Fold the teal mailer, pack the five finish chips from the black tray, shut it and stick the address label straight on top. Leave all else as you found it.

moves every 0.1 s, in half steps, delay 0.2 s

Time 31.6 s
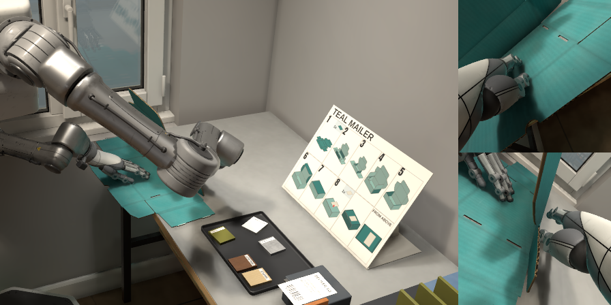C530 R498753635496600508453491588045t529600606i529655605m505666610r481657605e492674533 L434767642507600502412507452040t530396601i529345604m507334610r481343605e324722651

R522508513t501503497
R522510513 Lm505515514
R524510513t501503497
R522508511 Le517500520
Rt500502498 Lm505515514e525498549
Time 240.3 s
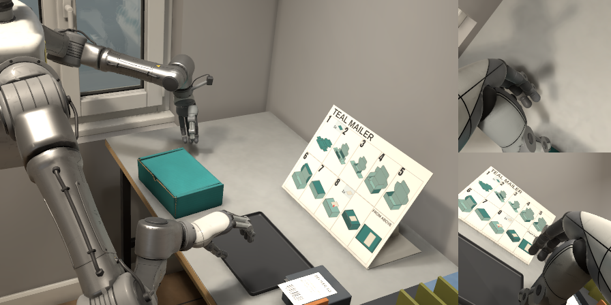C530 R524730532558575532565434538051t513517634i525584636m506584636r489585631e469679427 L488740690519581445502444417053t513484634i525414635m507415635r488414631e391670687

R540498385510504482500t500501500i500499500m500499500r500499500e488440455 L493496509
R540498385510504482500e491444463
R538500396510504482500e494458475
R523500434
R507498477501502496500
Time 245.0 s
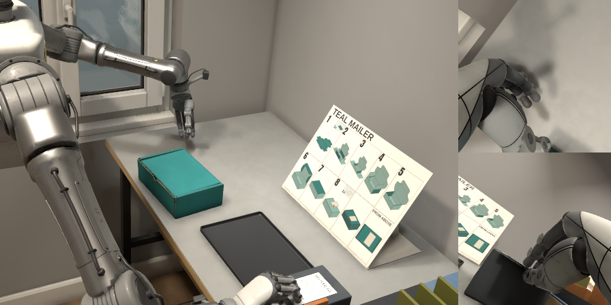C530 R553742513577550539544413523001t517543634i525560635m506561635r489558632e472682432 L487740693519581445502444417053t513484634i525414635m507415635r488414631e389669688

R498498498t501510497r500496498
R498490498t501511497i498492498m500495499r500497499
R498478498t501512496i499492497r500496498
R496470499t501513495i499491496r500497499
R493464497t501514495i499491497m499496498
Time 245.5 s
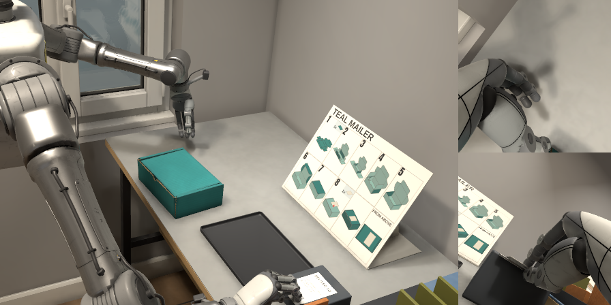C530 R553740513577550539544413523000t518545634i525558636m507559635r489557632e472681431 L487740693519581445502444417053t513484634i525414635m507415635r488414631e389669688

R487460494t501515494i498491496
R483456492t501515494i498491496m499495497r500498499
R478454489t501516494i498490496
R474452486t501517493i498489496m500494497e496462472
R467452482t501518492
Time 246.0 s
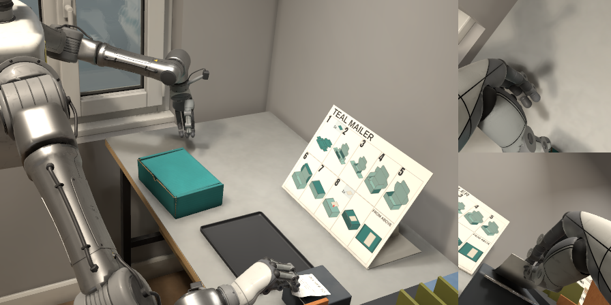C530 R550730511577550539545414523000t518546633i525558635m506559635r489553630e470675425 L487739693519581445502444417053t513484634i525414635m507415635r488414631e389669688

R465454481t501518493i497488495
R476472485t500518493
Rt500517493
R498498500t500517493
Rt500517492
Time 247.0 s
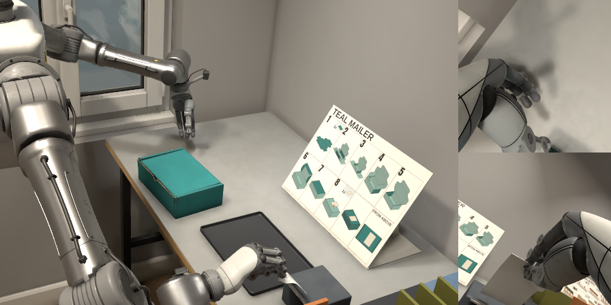C530 R541719511577550540545414523000t518546633i525557635m506559635r489553630e467667418 L487739692519581445502444417053t513484634i525414635m507415635r488414631e389669688

R456498599500496498500t499517493
R456500601t499517493e505568552
R454500602500496500500t499517493
R454498602t499517493
R454500602502496500500t499517493
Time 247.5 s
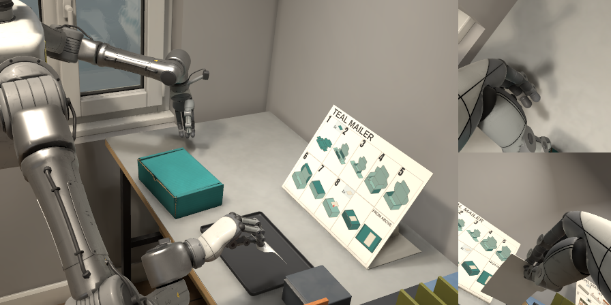C530 R528718540576550541544414525000t518546634i525557635m506559635r489553630e467684430 L487740693519581445502444417053t513484634i525414635m507415635r488414631e389669688

R456500601502496500500t499517493e501564575
R458500599500496500500t499517493e501558579
R458500599t499517493e497554581
R458498599500496500500t499517493e494552586
R456498599t498517493e492548588
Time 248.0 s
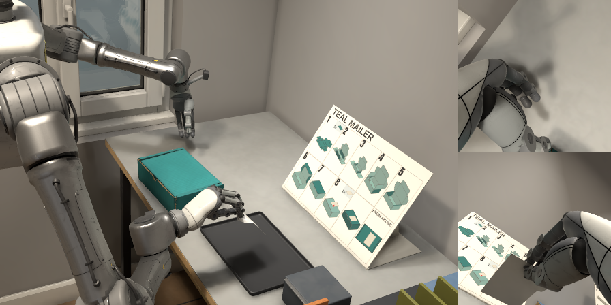C530 R519719564575550543543413525000t518546634i525557635m506559635r489553630e465701450 L487740693519581445502444417053t513484634i525414635m507415635r488414631e389669688

R457498597500496502500t498517493e493542590
R457498597500496502500t498517493e491538592
R456498599500496500500t498517493e487532595
R456498599500496500500t498517493e486528597
R457498597t498517493e485522595
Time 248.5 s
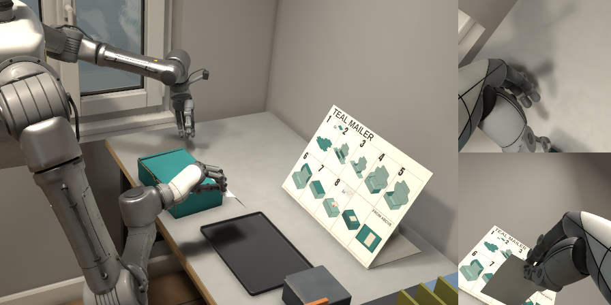C530 R508719591574550544543413526000t518546634i525557635m506559635r489553630e462713474 L487740693519581445502444417053t513484634i525414635m507415635r488414631e389669688

R457500593500496500500t498517493e485516593
R456502587t498517493e482510587
R453504581t498517493
R452506574500498502500t497517493
R453506567t497517493
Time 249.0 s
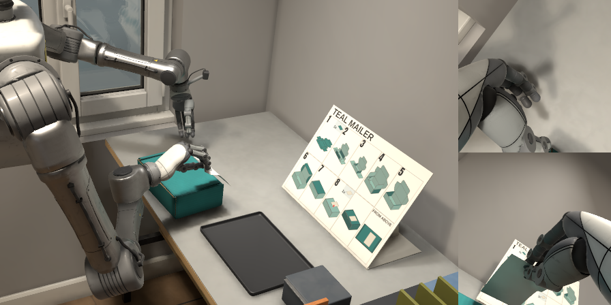C530 R495720618574550546542413527000t518546634i525557635m506559635r489553630e457717498 L487740693519581445502444417053t513484634i525414635m507415635r488414631e389669688

R453508565t497517493
R451510564t497517493
R451510564t497517493e484490571
R456508557t497517493e500482569
R471504536t497517493e507486546
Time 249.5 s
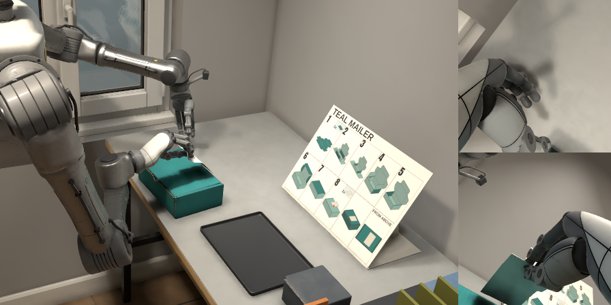C530 R482723636573550546542413527000t518546634i525557635m506559635r489553630e450717517 L487740693519581445502444417053t513484634i525414635m507415635r488414631e389669688

Rt497517493
Rt497517493
Rt496517493
Rt496517493
Rt496517493
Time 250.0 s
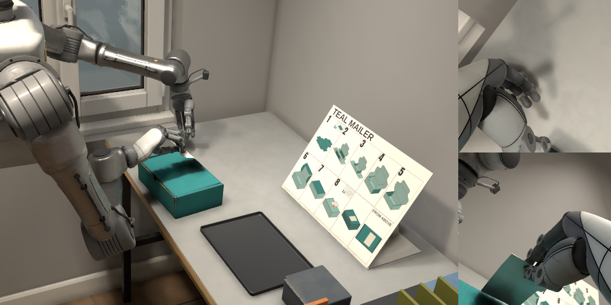C530 R480723639573550546542414528000t518546634i525557635m506559635r489553630e450715522 L487740693519581445502444417053t513484634i525414635m507415635r488414631e389669688

R493498495502498500500t496517493
R484498486502496500500t496517493e519496493
R481506482t496517493e521494493
R486520486t496517493e508498499
R486530490498500500500t496517493
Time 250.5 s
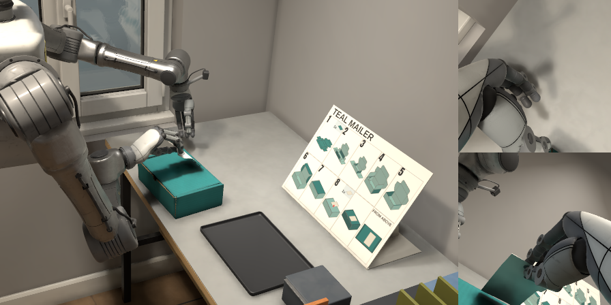C530 R477724637572550548541413528000t518546634i525557635m506559635r489553630e453715521 L487740693519581445502444417053t513484634i525414635m507415635r488414631e389669688

R482530488496500503500t495517493
R480528487497500507500t495517493
R480528487495500509500t495517493
R484530488492500513500t495517493
R489530492487500520500t495517493
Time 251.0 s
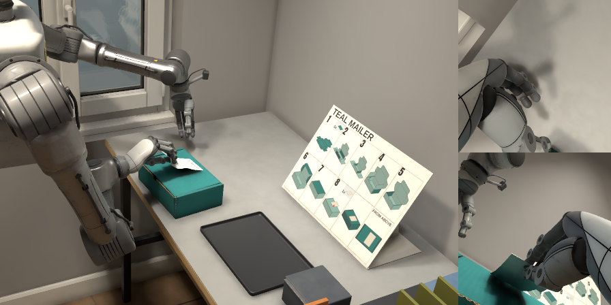C530 R473732634570554547545416530000t518546634i525557635m506559635r489553630e450716519 L487740693519581445502444417053t513484634i525414635m507415635r488414631e389669688

R495520497482498527500t497508497i499494498m500497499e493502497
R503504504476496532500t500501500i500499500m500499500e513494506
R509494509473496536500t500499500i500501500m500501500r500500499e525490517
R514490512471496538500r500500499e536484527
R514490512471496540500r500499500e549474533
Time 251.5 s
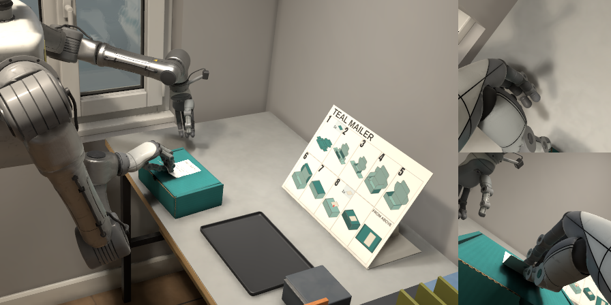C530 R473737634550580534565439546000t518545634i525558636m506559635r489554630e450716519 L487740693519581445502444417053t513484634i525414635m507415635r488414631e389669688

R512490512471494540500e560466540
R512492510469492541500t500498500i500503500m500503500r500503500e561462542
R511498508464488544500t499493500i500508500m500507500r500512501e567454545
R511504507460484546500t498487500i500514500m500510500r500514500e557452546
R509510505458480546500t497482499m500511500r500509500e557448546
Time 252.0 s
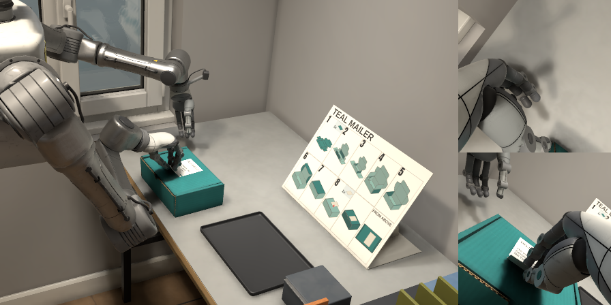C530 R475737637518597514575477562004t517542634i525562636m506562635r489558630e465707528 L487740693519581445502444417053t513484634i525414635m507415635r488414631e389669688

R506510501467482539500t497480499i500510500m500511501r500512500e554450539
R504506497479490523500t497483499e534466525
R499504494491498509500t499491500i500501500m500501500r500505501
R495504491t499491500i500506501m500504501r500504500
R492502489t498490500i500510501m500508501r500505500
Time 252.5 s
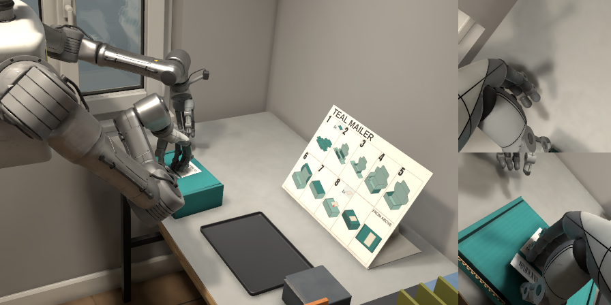C530 R475739637491599490569513572033t514523633i525571634m506573635r489575631e475698536 L487740693519581445502444417053t513484634i525414635m507415635r488414631e389669688

R492502487t499493501i500515501m500513501r500508500
R492502489t500502501m500509500r500505500
R492504489t500502501i501514500m501511500r500506500
R492504489i501513500m501509500
R492504487t499496500i501516500m501512500r500507500
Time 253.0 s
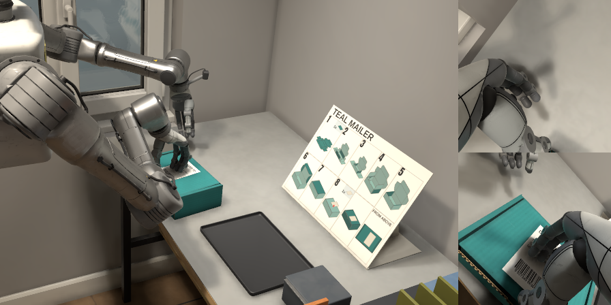C530 R473738635491599490569513571050t513517634i524582635m506584635r488583631e474699534 L487740693519581445502444417053t513484634i525414635m507415635r488414631e389669688

R493504491t499493500i500518499m500514500r500509500
R497504494t498490500i500520499m500516500r500511500
Ri500518498m500514500
Rt499495500m500510500
Ri500505499
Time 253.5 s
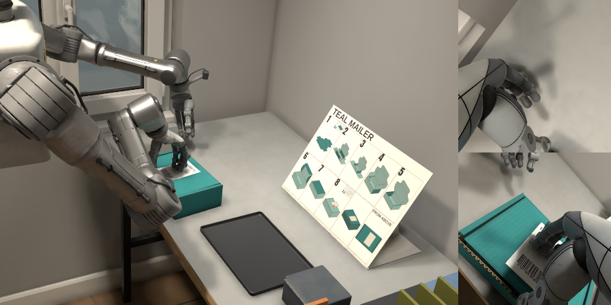C530 R471738633491599491569513572081t511507634i525607634m507600634r488596631e474700533 L487740693519581445502444417053t513484634i525414635m507415635r488414631e389669688

R492504501501506504500i500495501m500506501
R475502508505516509500i500489502e483506508
R460502504508518511500i500489502m500504502e490504503
R452506487505512507500i500493501m501500502e497504492
R459508469m501496502e497510480
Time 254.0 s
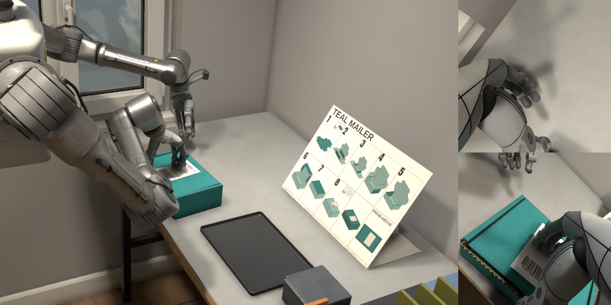C530 R466737635487599496575513565082t511505634i525599635m506607635r488597631e472701534 L487740693519581445502444417053t513484634i525414635m507415635r488414631e389669688

R472508458i500498500m501492501
R494508460i500499500m500490501
R520506471m500490501
R539506488m499491501
R546504508
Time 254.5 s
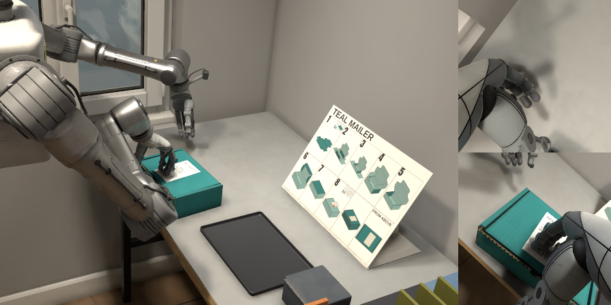C530 R463738627486599497575513565076t511505634i525596635m508599635r488597631e473703528 L487740693519581445502444417053t513484634i525414635m507415635r488414631e389669688

R547504520
R546502526m499504501
R546502526m500507501e519478521
R546502528m500509501
R539502531m500510501
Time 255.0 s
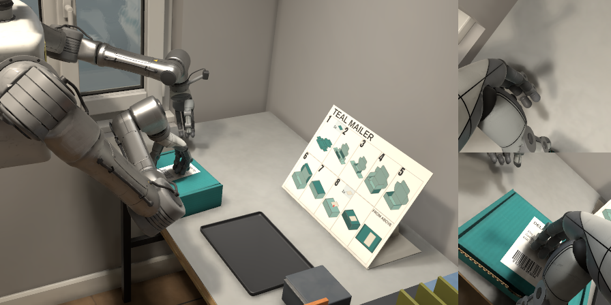C530 R475738632485599495575514565071t511505634i525595635m506589635r488597631e477699531 L487740693520581445502444417053t513484634i525414635m507415635r488414631e389669688

R520504538m500511501
R497504533i500501500m500511501
R474506518m501512501
R460506500m501511501
R453506480
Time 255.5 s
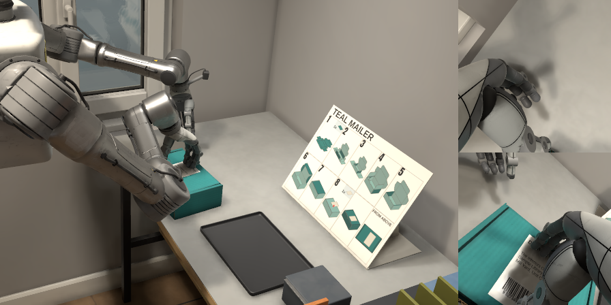C530 R478737640486599495575514565075t511505634i525596635m505597635r488597631e477696538 L487740693519581445502444417053t513484634i525414635m507415635r488414631e389669688

R460490471t500499500i500501500m502504501r500501500 L498492498t499503500i500496500m500496500r500496500
R474460471m502498501e507502491 L492482499t499505500i500495500m500494500r500494500
R490436455500504498500t499495500i500506500m501500500r500506500e518498483 L488474500t499503500i500497500m500497500r500497500
R501432423501508492500t499495500m500498500e520506459 L488470500t499505500i500496500m500496500r500496500
R507436396502512488500t499495500r500505500e520514439 L488470498t500502500i500498500m500498500r500499500
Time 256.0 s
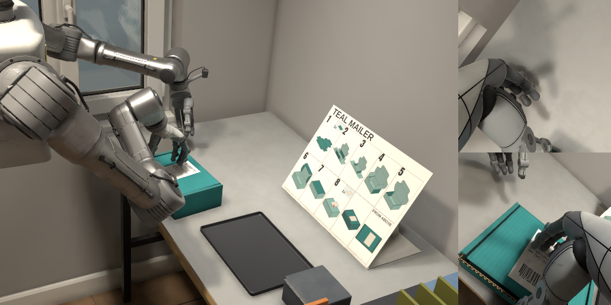C530 R470730634487599496576513564081t511504634i525598635m507604636r488599631e476698534 L486737693520581445502444417062t512488634i525410635m507410635r488409631e387668689

R510438385502512488500t499494500i500505500m499502500r500506500e525510434 L488470498t499505500i500495500m500495500r500495500
R510442385500512488500t499496500r500504500e552486438 L488472500t500502500i500498500m500498500r500498500
R510442389500512488500t499494499i500505500m500506499r500506500e561472443 L488472502t499504500i500496500m500496500r500495500
R510454412499510490500t499494499m500507500r500507500e540480458 L486474500t500502500i500498500m500498500r500498500
R505476453499506494500i500502500m500506500 L486472500t499505500i500495500m500495500r500495500
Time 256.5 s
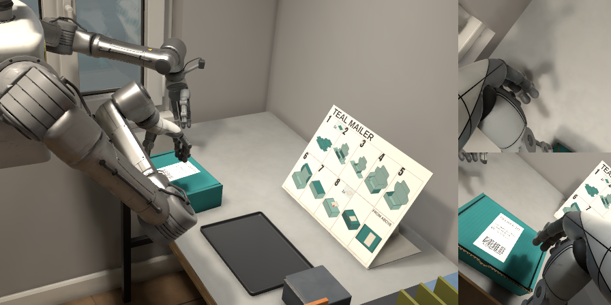C530 R473714606498600500582502557095t510495634i525607635m507607636r488607631e486698517 L483730693520581445502444417070t512492634i525406635m507406635r488405632e384664691

Ri500503500 L488478500t499507500i500493500m500493500r500493500
Rt500499500i500503500 L494488499t498510500i500490500m500490500r500490500
Ri500503500 Lt498511500i500489500m500489500r500490500
L502496498t498510499m500489500r500490500
hold
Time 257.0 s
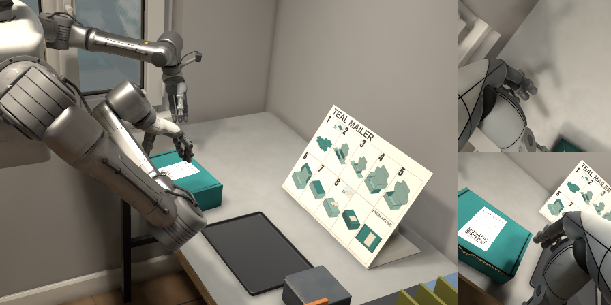C530 R473711601500600500584500555104t509490633i525612635m507613636r488613631e488697514 L480726694520581445502444417094t510504634i525393636m507394635r488393632e382661692

Li500497499
hold
R497498496
L499496496
hold
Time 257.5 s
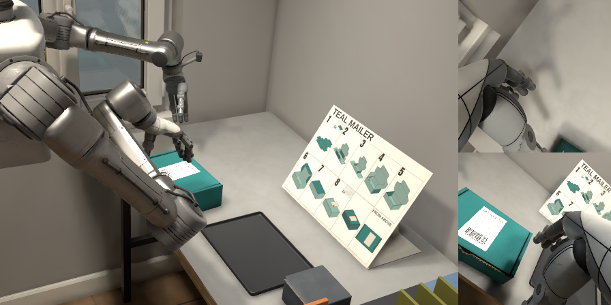C530 R473711601500600500584500554104t509490633i525611635m507613636r488613631e488697514 L481726694519581445502444417104t509510633i525388634m507387635r488387632e382661692

hold
L498498498
hold
hold
hold
hold
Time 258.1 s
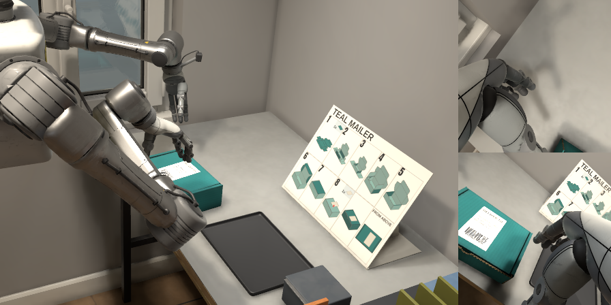C530 R473711601500600500584500554104t509490633i525611635m507613636r488613631e488697514 L481726694519581445502444417104t509510633i525387634m507387635r488387632e382661692

hold
hold
hold
hold
hold
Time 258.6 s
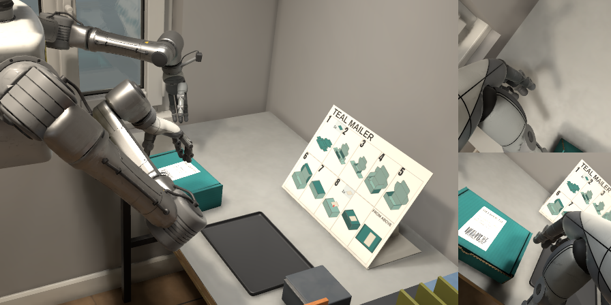C530 R473711601500600500584500554104t509490633i525611635m507613636r488613631e488697514 L481726694519581445502444417104t509510633i525387634m507387635r488387632e382661692

hold
hold
hold
hold
hold
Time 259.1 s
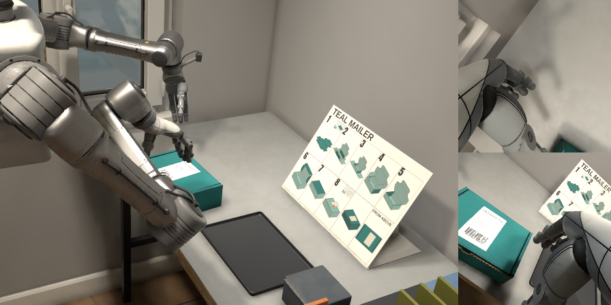C530 R473711601500600500584500554104t509490633i525611635m507613636r488613631e488697514 L481726694519581445502444417104t509510633i525387634m507387635r488387632e382661692

done
